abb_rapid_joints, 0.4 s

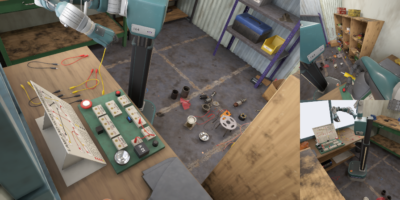R joints 108 53 -92 103 148 -85 -26, 372 -94 1188, -53 0 -85, 0 100 0, 1, tips 18 35 106, 19 55 108, 7 46 62, -10 43 56, -22 42 51. Torso joints 723. Base. Camera 1211 182 1791, -67 -3 -74, -19 97 14
MoveAbsJ [108.0,53.3,-92.2,102.9,148.4,-85.4,-26.3], vmax, fine, tool0;
g_MoveTo 0.6;
Set_thumb [17.8,34.9,106.3];
Set_index [18.6,55.3,108.0];
Set_middle [6.6,45.6,62.3];
Set_ring [-10.1,43.2,55.6];
Set_little [-22.3,41.9,50.6];
Set_torso [723.0];
Set_base [0.0,0.0,0.0];

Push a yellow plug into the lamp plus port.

MoveAbsJ [108.0,53.2,-92.3,102.9,148.3,-85.1,-26.3], vmax, fine, tool0;
g_MoveTo 0.1;
Set_thumb [19.5,42.8,102.3];
Set_index [19.8,47.4,103.9];
Set_middle [6.6,45.6,62.9];
Set_ring [-10.2,42.8,56.1];
Set_little [-22.1,41.9,51.2];
